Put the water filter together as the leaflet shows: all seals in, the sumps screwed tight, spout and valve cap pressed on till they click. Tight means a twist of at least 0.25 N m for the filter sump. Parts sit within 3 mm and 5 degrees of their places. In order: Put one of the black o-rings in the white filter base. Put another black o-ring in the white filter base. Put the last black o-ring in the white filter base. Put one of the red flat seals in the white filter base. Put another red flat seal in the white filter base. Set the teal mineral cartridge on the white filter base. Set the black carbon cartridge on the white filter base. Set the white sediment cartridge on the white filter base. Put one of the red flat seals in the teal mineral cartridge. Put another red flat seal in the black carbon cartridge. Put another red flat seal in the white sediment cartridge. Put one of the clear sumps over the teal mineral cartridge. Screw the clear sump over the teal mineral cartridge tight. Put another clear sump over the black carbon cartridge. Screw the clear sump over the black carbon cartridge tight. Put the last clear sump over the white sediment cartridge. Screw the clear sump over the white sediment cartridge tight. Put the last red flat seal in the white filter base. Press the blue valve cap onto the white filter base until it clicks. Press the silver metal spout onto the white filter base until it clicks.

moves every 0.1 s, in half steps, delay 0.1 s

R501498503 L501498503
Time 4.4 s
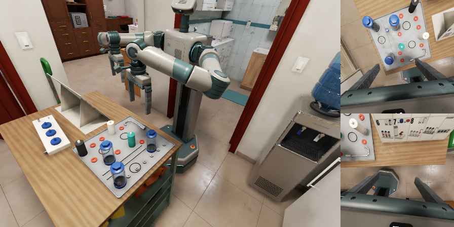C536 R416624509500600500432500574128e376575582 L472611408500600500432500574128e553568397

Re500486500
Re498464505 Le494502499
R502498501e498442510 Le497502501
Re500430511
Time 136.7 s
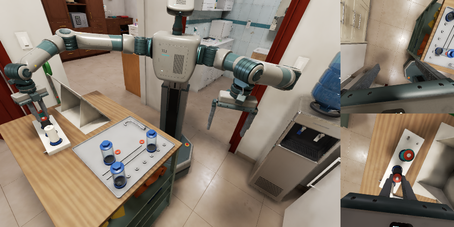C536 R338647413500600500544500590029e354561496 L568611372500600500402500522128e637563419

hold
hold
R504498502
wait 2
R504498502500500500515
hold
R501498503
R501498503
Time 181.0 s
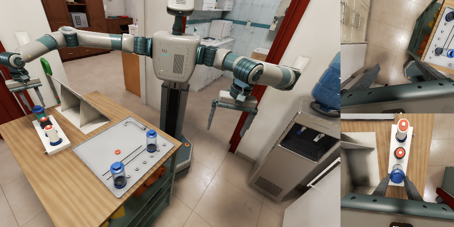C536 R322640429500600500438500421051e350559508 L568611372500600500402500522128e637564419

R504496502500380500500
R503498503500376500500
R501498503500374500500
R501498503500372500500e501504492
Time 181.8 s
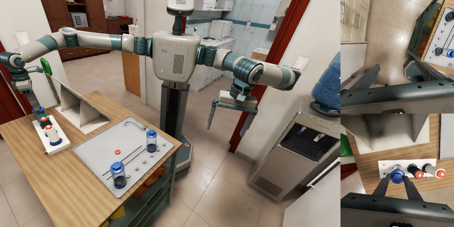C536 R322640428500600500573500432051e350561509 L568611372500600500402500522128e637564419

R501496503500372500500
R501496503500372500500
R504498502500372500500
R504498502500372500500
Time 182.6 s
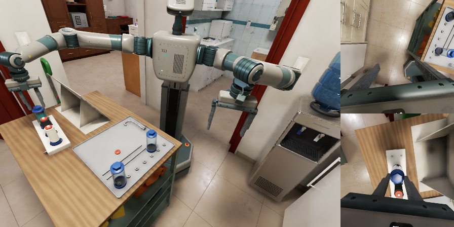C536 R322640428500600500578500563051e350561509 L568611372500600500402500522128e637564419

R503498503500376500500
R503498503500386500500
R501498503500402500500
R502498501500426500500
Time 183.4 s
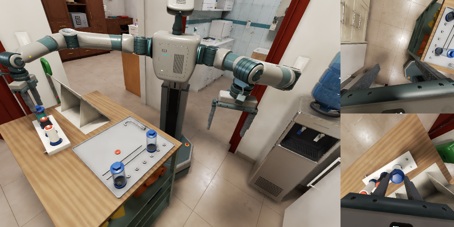C536 R322640429500600500487500599051e350562509 L568611372500600500402500522128e637563419

hold
R504498502500500500482
hold
hold
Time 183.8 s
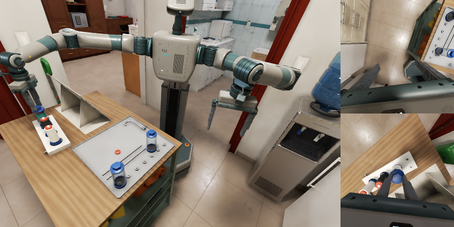C536 R322640428500600500486500599037e350562509 L568611372500600500402500522128e637563419

hold
R503496503500508500494
R503496503500522500500
R503496503500548500500
R503496503500580500500
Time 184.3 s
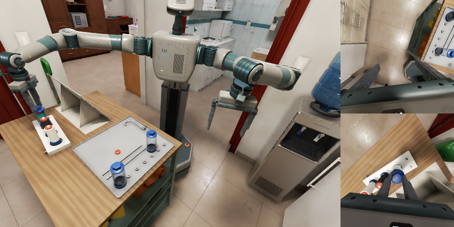C536 R322640428500600500493500600037e350562509 L568611372500600500402500522128e637563419

R504498502500604500500
R504498502500620500500e503492488
R504498502500624500500
R504498502500628500500
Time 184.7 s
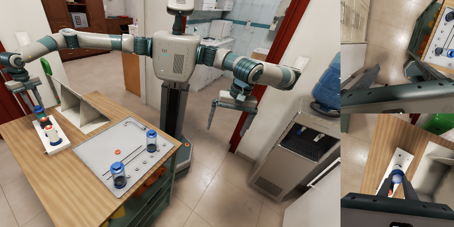C536 R322640428500600500559500581037e350562509 L568611372500600500402500522128e637564419

R504498502500628500500
R504498502500628500500
R504498502500628500500
R502500501500628500500
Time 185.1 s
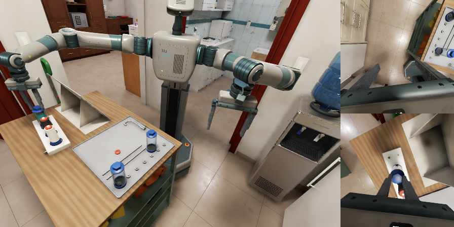C536 R322640428500600500598500518037e350562509 L568611372500600500402500522128e637564419

R501500503500628500500e502494490
R501500503500628500500
R501500503500628500500
R501498503500628500500
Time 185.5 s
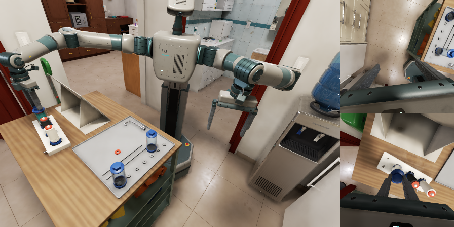C536 R322640428500600500583500445037e350561509 L569611372500600500402500522128e637564419

R501498503500628500500
R501498503500628500500e502494495
R501498503500628500500
R501498503500628500500
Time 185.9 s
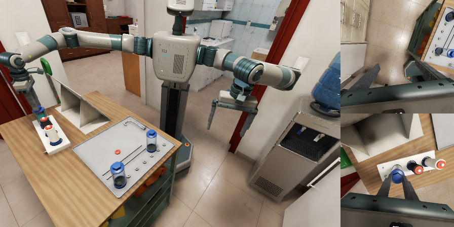C536 R322641428500600500523500403037e350560509 L568611372500600500402500522128e637564419

R501498503500628500500
R501498503500624500500
R501498503500614500500
R503498503500598500500e502492490
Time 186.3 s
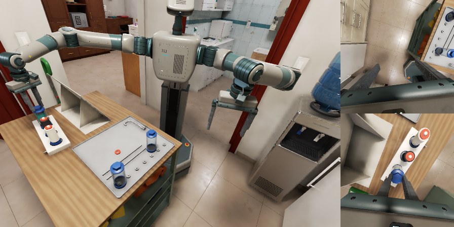C536 R322641428500600499452500412037e350560509 L568611372500600500402500522128e637564419

R503498503500578500500
R503498503502556501500
R503498503500534500500
hold
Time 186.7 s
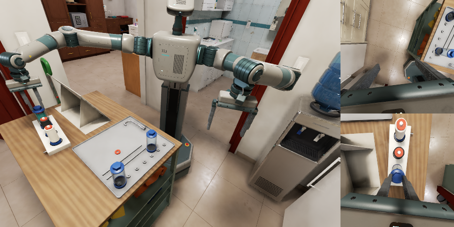C536 R322641429500600500424500435037e350559509 L568611372500600500402500522128e637564419

R504498502500508500500
hold
hold
hold
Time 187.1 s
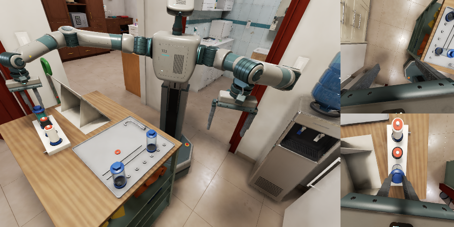C536 R322641429500600500422499437036e350559509 L568611372500600500402500522128e637564419

R503498503501502498515
R503498503501502498514
hold
hold
R502488501
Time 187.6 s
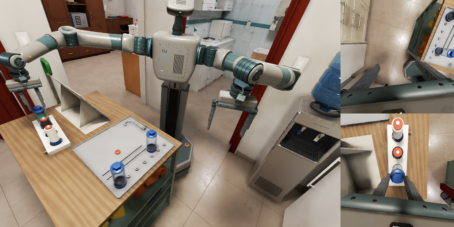C536 R322641429500600500422500438050e350559509 L568611372500600500402500522128e637564419

R500472500
R519454491499494502500
R550442476499484502500
R587438462500472500500
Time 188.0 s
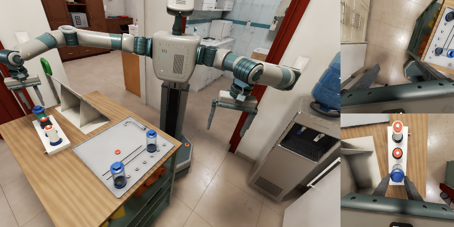C536 R325635427500600500423500436050e350557509 L568611372500600500402500522128e637564419

R609442453500466500500
R620448449500462500500
R623456450500460500500e515470456
R625460451501458498500e519470449
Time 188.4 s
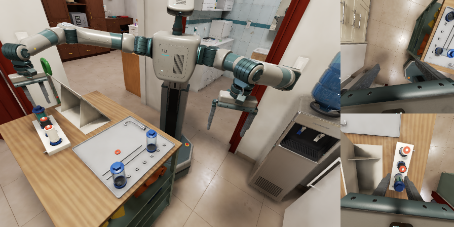C536 R344626419499600500439499421050e352553504 L568611372500600500402500522128e637564419

R626462454501458498500e522468442
R628468455501458498500e524474443
R631474458500460500500e524478441
R631480462500460500500e527478440
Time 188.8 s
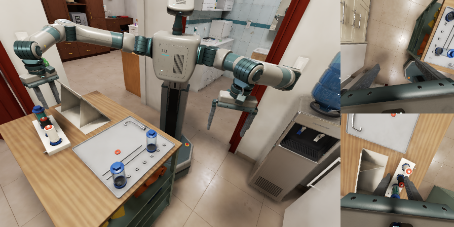C536 R363621412500600500458500409050e354549498 L568611372500600500402500522128e637564419

R635484469500460500500e529482436
R638490472499458497500e531482435
R640492476499458497500e534482434
R640494476499458497500e538484431
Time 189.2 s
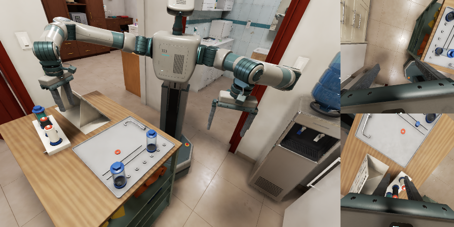C536 R386619406499600500481500402050e359545488 L569611372500600500402500522128e637564419

R639496479501460498500e544484428
R636498480501460498500
R636498480501460498500
R636500480498460499504
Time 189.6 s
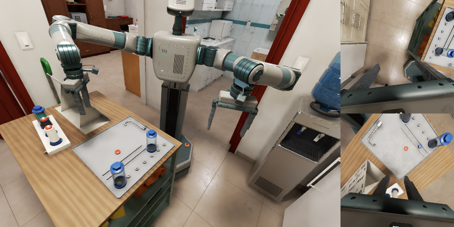C536 R412619401500600500508500400050e368541474 L569611372500600500402500522128e637564419

R637504483498458499500
R637510487498458499497e564494421
R639518493501458498500e568498421
R637524498501458498500e572502423
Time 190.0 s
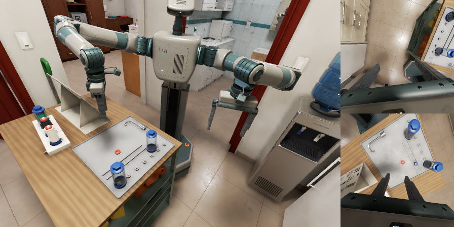C536 R433620399499600500530500405052e376540464 L569611372500600500402500522128e637564419

R634530504501458498500
R630536508499460497500
R628542512498460499500
R628546514498460499500
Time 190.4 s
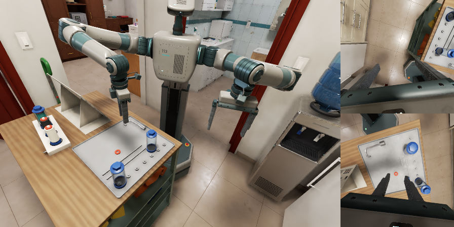C536 R459626399500600500555500416052e391542449 L569611372500600500402500522128e637564419

R629548514500458500500
R623546514501460498500
R612546513501464498500e584526446
R587546511499472497500e567528458
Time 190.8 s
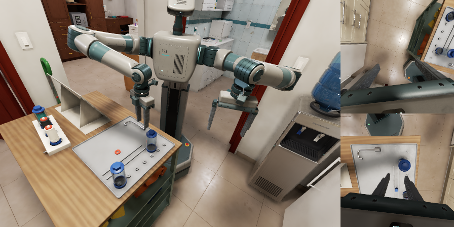C536 R478634401499600500571501430052e403545440 L569611372500600500402500522128e637564419

R551548508
R523540504498492499500
R505526502
R500512500
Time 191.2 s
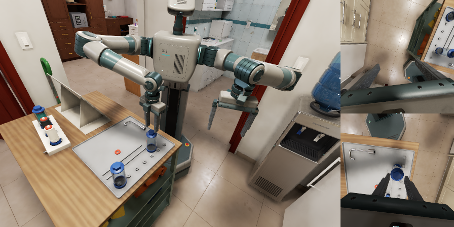C536 R487642402500600500578500437052e412550434 L569611372500600500402500522128e637563419

hold
hold
hold
R498498504
hold
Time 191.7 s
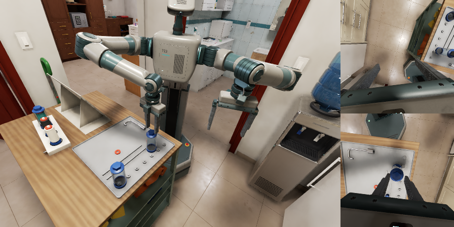C536 R488643402500600500578500438052e413551434 L569611372500600500402500522128e637564419

hold
hold
R496498505
R494498504
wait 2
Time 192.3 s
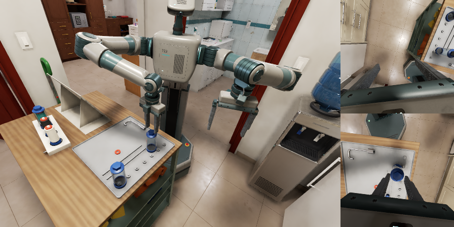C536 R487643402500600500578500438052e412551434 L569611372500600500402500522128e637564419

hold
R498500504
R499510502
R499522502500498500500
R502532501
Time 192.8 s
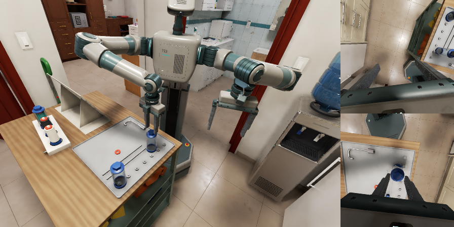C536 R487644402500600500578500438052e412551434 L569611372500600500402500522128e637564419

R502534501
R502526501
R499516502
hold
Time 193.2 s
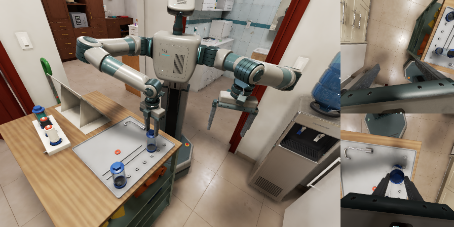C536 R487649402500600500579500438052e413555433 L569611372500600500402500522128e637564419

hold
hold
R499498502500500500481
hold
hold
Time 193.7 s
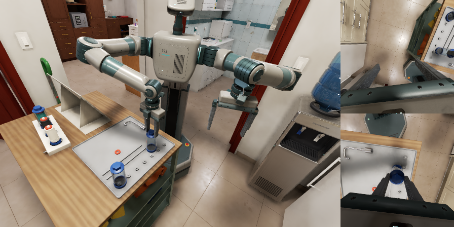C536 R487649402500600500579500438037e413555433 L569611372500600500402500522128e637563419

hold
R498494504
R498482504500500500494
R497466503
R497450501
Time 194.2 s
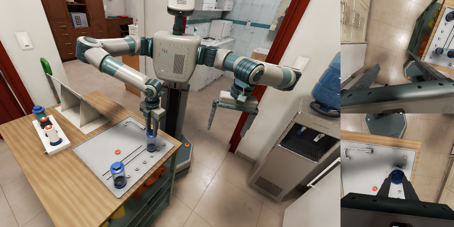C536 R487647402500600500579501438037e413554433 L569611372500600500402500522128e637564419

R497448501
R499458502
R498474504
hold
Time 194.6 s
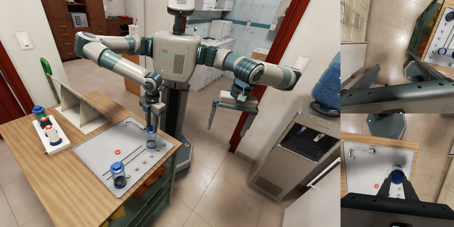C536 R487641402500600500579500438037e412550434 L569611372500600500402500522128e637564419

hold
hold
R492488503498496499500
R482478505498490499500
R462474507501480498500
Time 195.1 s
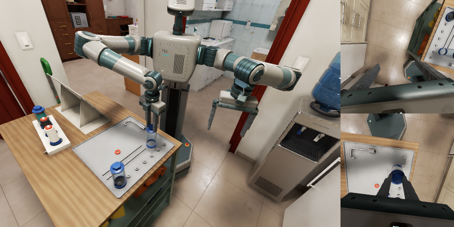C536 R487640402500600500579500439037e412549434 L569611372500600500402500522128e637564419

R445476510501468498500
R430480510500458500500
R423482509500454500500e443496534
R422482509500452500500
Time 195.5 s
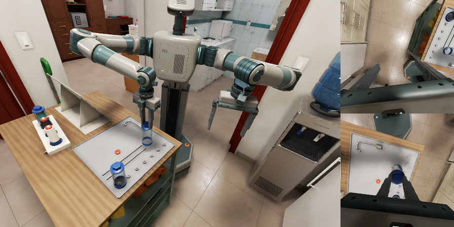C536 R477635403500600500590500455037e401548440 L569611372500600500402500522128e637564419

R420482508502452501500
R419480510500452500500
R419482510500454500500
R418482511500454500500
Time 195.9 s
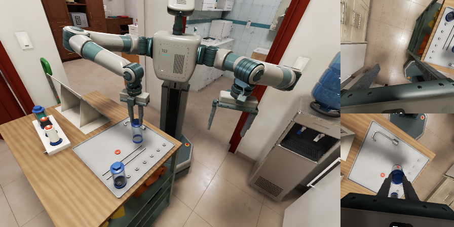C536 R466633403500600500598500479037e393547445 L569611372500600500402500522128e637564419

R418480511500452500500
R421480510500452500500
R422480509499452502500e453500545
R422482509499452502500e459500543
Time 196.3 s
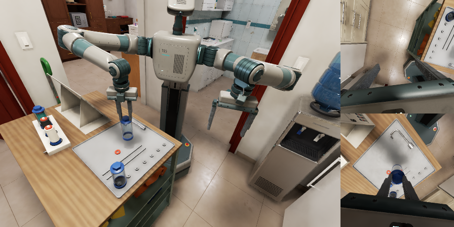C536 R452630405501600500600499508037e383548454 L569611372500600500402500522128e637564419

R422482509499452502500e458502545
R422482509500452500500e461504544
R422482509500452500500
R421482510500452500500
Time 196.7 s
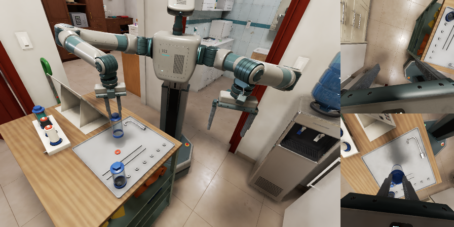C536 R437627406500600500592500539037e373548464 L569611372500600500402500522128e637564419

R421482510500452500500
R421482510500452500500
R420484508500452500500
R420484508499452502500
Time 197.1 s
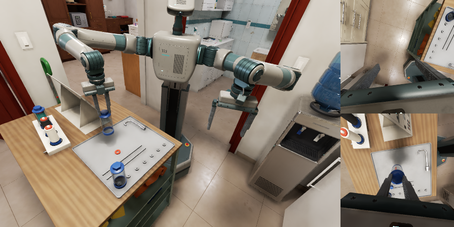C536 R423624407501600500577499564037e367550473 L569611372500600500402500522128e637564419

R419484510499452502500
R421482510499452502500e479500537
R422480509502452501500
R422480509502452501500
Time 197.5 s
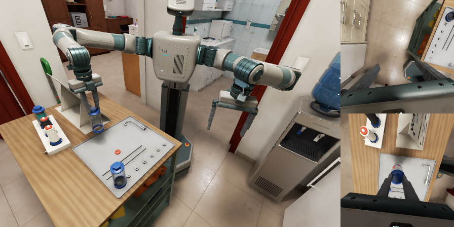C536 R410622408500600500556500583037e362550480 L569611372500600500402500522128e637564419

R422480509500452500500
R420480508499452502500
R420482508499452502500
R421482510499452502500
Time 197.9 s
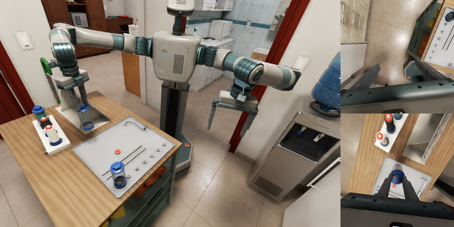C536 R396618409500600500530500595037e358552487 L569611372500600500402500522128e637564419

R422482509500452500500
R423480511500452500500
R423480511500452500500e492496523
R423482509499452502500e493496521
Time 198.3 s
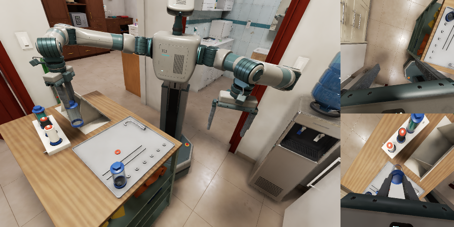C536 R382616410501600500502500600037e356553492 L569611372500600500402500522128e637564419

R423482509499452502500
R423482509499452502500
R423480509500452500500
R422480509500452500500
